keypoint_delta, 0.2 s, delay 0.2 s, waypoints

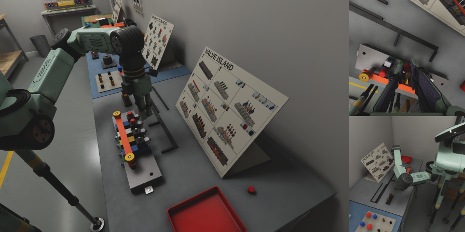R -133 388 493, 1 100 -1, 74 -1 -68, 16. Base. Camera 517, -4 64 77, 100 6 0

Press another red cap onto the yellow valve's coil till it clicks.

R469492441511499502483500498 B500500500
